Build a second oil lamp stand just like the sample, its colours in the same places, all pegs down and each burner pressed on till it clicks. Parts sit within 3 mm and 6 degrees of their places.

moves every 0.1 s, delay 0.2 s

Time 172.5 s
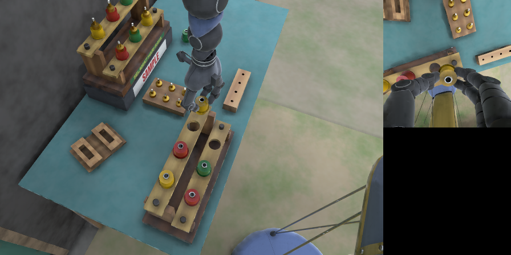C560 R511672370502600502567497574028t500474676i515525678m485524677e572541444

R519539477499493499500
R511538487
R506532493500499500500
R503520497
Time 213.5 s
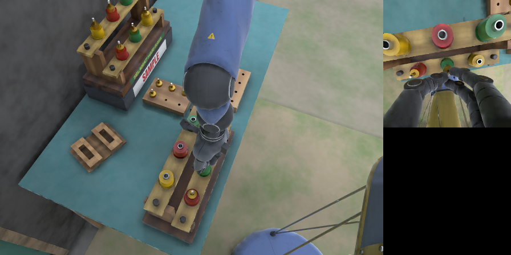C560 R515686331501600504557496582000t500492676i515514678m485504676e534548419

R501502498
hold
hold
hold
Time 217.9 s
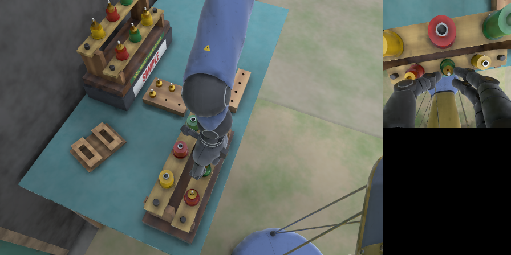C560 R515692331500600504557497582024t500476677i515523678m485522678e533554419

R496462520500507500500e526470517
R494467532500510499500
R492475541500513498500
R490484546501515499500
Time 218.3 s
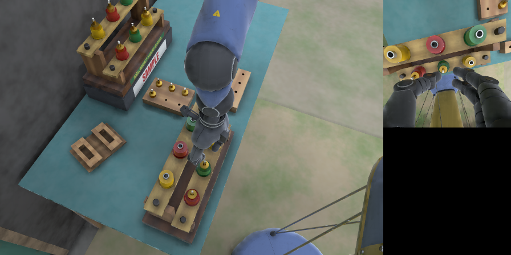C560 R513678338500600503563497578024t500476677i515522678m485522678e540543424

R490493548501515499500
R490498549501515499500e535500521
R491502549500515499500e533501518
R491504548501515499500
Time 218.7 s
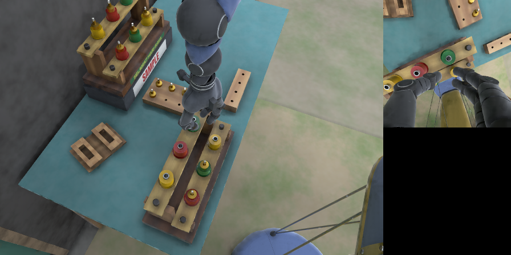C560 R509673359503600503578496562024t500476677i515522678m485522678e556538435

R491506547501515499500
R491509548501515500500
R491511548501515500500
R491513547501515500500e516512509
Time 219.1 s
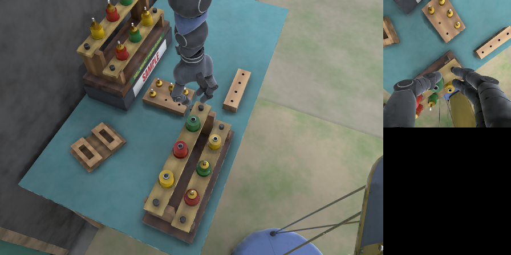C560 R504676381506600502590494543024t500476677i515522678m485522678e569539442

R491517545501515500500e512512507
R492521544501514500500e508514505
R493526540500512500500e505520504
R493530536500511500500
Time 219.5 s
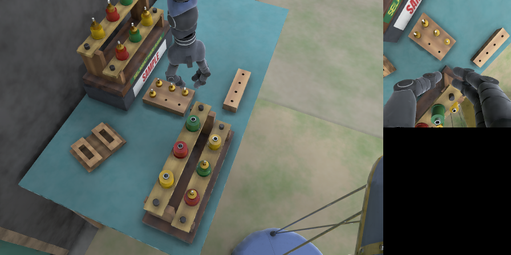C560 R500683402507600501598493521024t500476677i515522678m485522678e576544446

R495537529501509500500
R496540521501507500500
R498536512501504501500
R499529504501502501500
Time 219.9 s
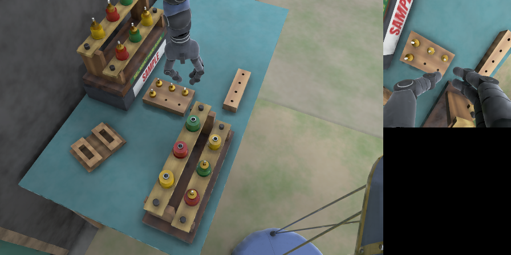C560 R496699417508600499599492505024t500476677i515522678m485522678e576553447

R500517499e493511499
R500507498
R500501498
hold
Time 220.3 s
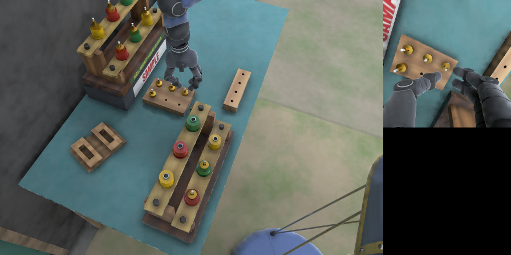C560 R496710419508600499600492502024t500476677i515522678m485522678e573561446

R501499499
hold
hold
hold
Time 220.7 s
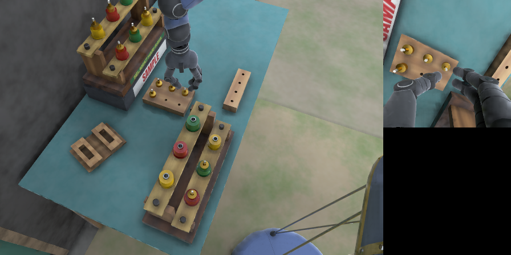C560 R496711419508600499600492502024t500476677i515522678m485522678e573561446

hold
R500506498
R500514498500500501500
R500515499
R500512499
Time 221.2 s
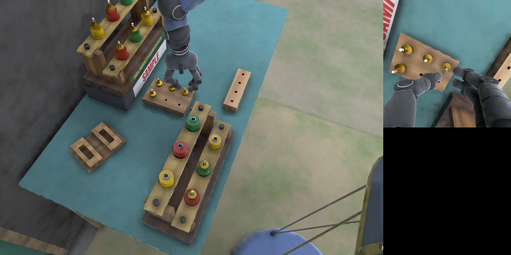C560 R496713419508600499600492502024t500476677i515522678m485522678e573562446

R501508499
R501504499
hold
R500499498
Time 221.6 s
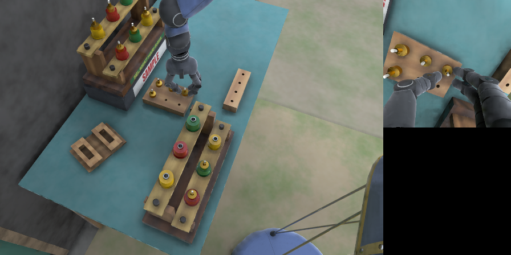C560 R496719419507600499600493502024t500476677i515522678m485522678e572566445

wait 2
Rt500504500i500496500m500497500
Rt500505500i500495500m500496500
Rt500505500m500496500
Rt500505500i500495500m500496500
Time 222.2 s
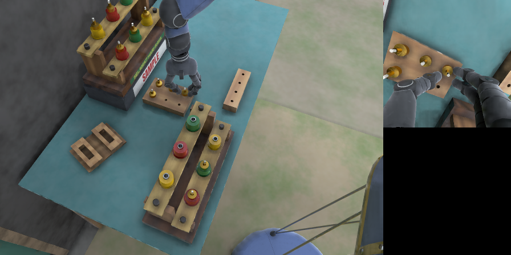C560 R495719419507600499600493502023t500477677i515522678m485522678e572567445

Rt500505500i500495500m500496500
Rt500505500i500495500m500496500
Rt500505500i500495500m500496500
Rt500505500i500495500m500496500
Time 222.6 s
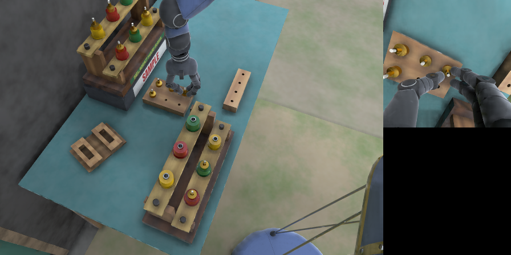C560 R495719419507600499600493502011t500483677i515516678m485517678e572567445

Rt500505500i500495500m500496500
Rt500499500i500500499m500496501
Ri500500499m500496500
Rt500502499i500497499m500498500
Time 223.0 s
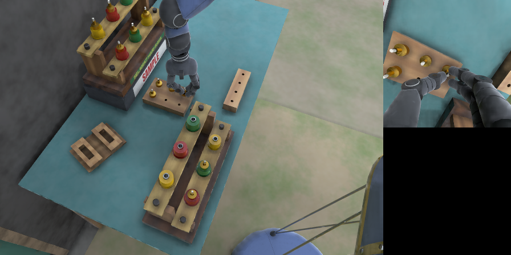C560 R495719419507600499600493502002t500488677i515512679m485512678e572567445

Rt500508497i500494498m500497498
Rt500513495i500490497m500494497
Rt500515493i500487495m500492496
Rt500513494
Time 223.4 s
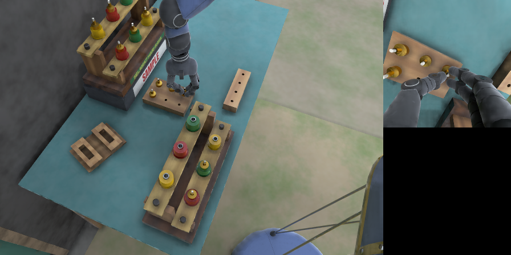C560 R495719419507600499600493502000t500488677i515512678m485509678e572567445

R501496499i500486495
R501493499t500511495i500486494
R500488499
R500482499
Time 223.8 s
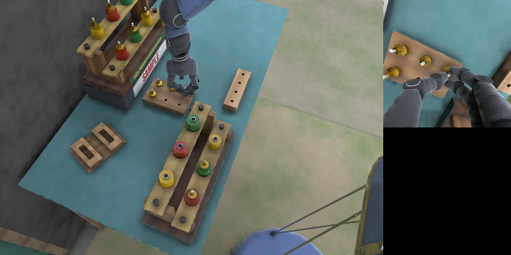C560 R496719419507600499600493502000t500491676i515513679m485504675e572566445

R500478499
R500474497
R499467491500498500500
R497459483500496500500e499478499
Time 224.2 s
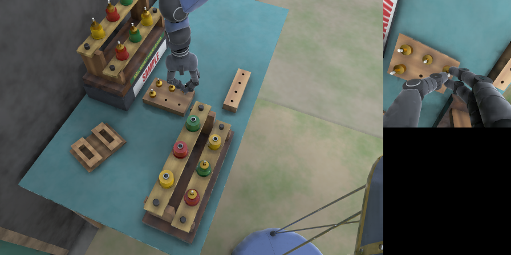C560 R495713419507600499600493502000t500491676i515513679m485504675e574563446

R496456472500494499500e491475495
R496458463500492499500e489478494
R497461457500491499500e486480492
R500464455500490498500
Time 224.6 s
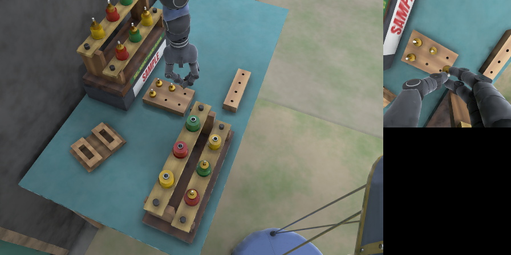C560 R495697413506600500599494508000t500491676i515513679m485504675e574553446

R504467454500489498500
R508467453500488499500
R513468453500488499500
R517471454500488499500
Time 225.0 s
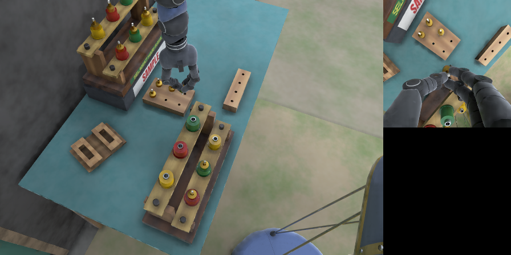C560 R495682394507600501597493523000t500491676i515513679m485504675e569544443

R522474455500488499500e490485492
R527477455499487498500e492484493
R532484458499487498500e493490494
R536494461500488499500e492498495
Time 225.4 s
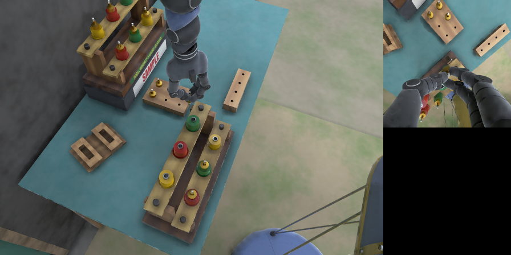C560 R503670375507600504591492540000t500491676i515513679m485504675e565536439

R536511467500489499500e490510497
R531526474500491499500i500485494e487522497
R520533484499495499500e490527499
R509530492499498499500
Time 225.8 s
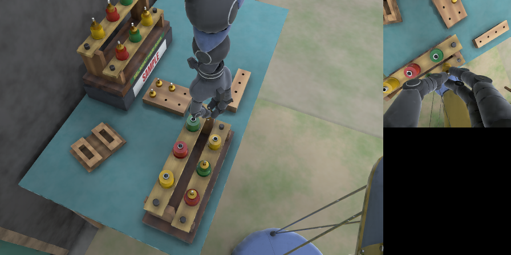C560 R518668359507600505582491557000t500491676i515513679m485504675e560534436

R503520496
R502510498
R501503499
R501500498
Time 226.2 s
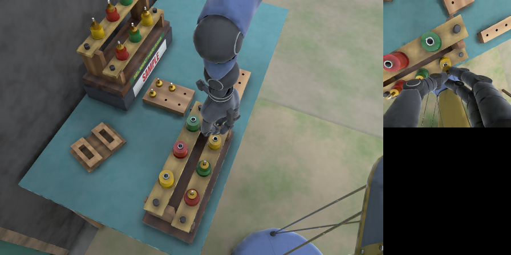C560 R523681355508600505579490561000t500491676i515513679m485504675e555544435

hold
hold
R500499499
hold
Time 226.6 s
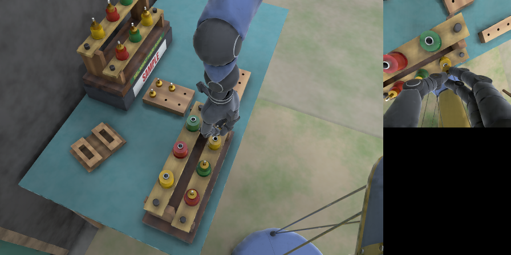C560 R523682355508600505579491560000t500491676i515513679m485504675e555545435

R501499499501500501500
R501502498503499503500
R501506496505499504500
R501507497504500503500t500510496i500484493
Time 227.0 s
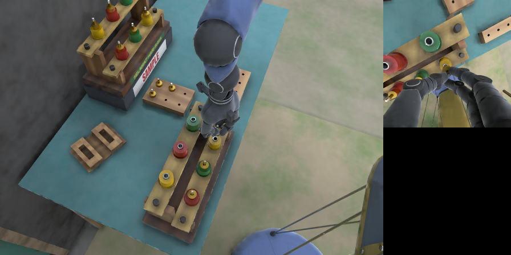C560 R523683355507600506579491560000t500491676i515513679m485504675e555545435

R501506498
R501505499
R501504499
R501503498
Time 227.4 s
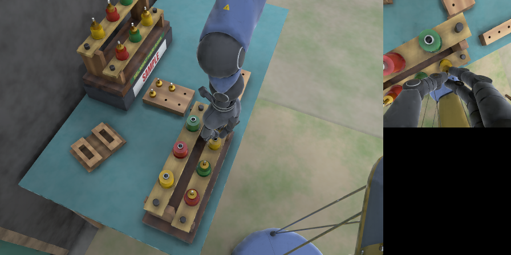C560 R523686354503599510579491560000t500491676i515512679m485504675e552547433

R500503498
hold
R500499499
hold
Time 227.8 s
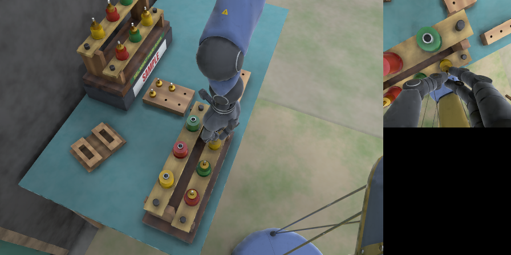C560 R523689354503599510579491560000t500491676i515512679m485504675e551550433

hold
R501505498
R501511498
R501512499
R501510499e501509501
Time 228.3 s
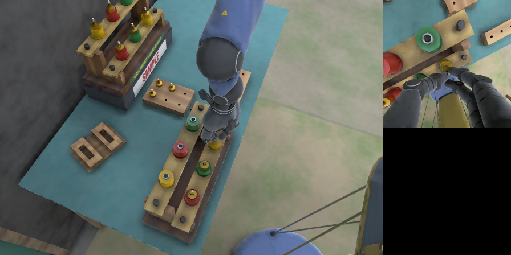C560 R523690354503599510579491560000t500491676i515512679m485504675e551551433

R500508498e500507500
R500506498e502505502
R501505499t500512495i500487495
hold
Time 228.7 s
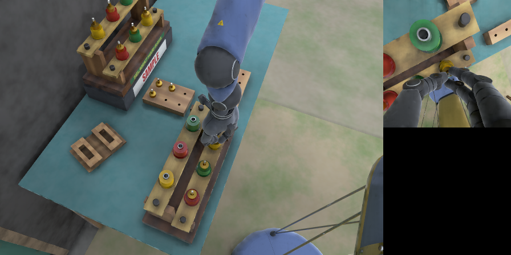C560 R523695354503599510579491560000t500491676i515513679m485504675e550554432

R501499499
R501494499
R501492499500500500500
hold
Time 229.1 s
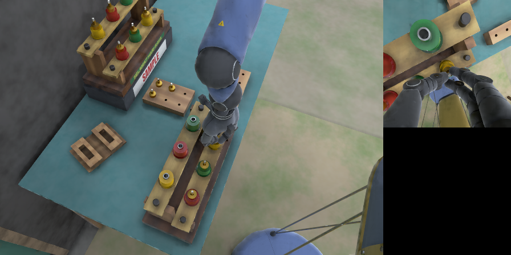C560 R523694354503599510579492560000t500492676i515514679m485504675e550554433

hold
R500497498
hold
hold
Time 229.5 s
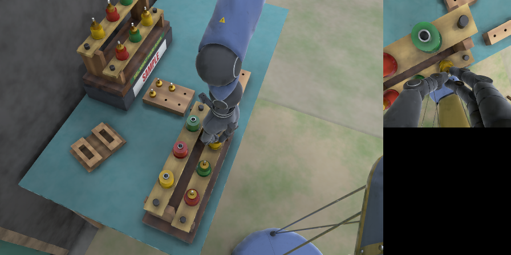C560 R523693354503599510579492560000t500492676i515514679m485504675e550553433

R501502498
R501504498
R501504498
hold
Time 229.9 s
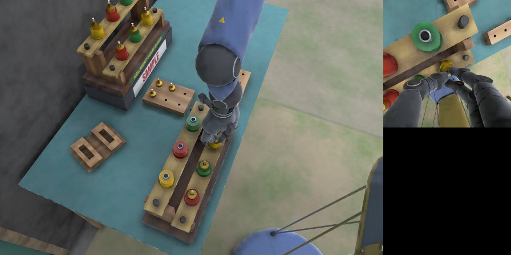C560 R523693354503599510579492560000t500492676i515514679m485504675e550553433

R501500499
hold
hold
Rt500505497i500492497m500498499
Rt500499500i500499500m500499500
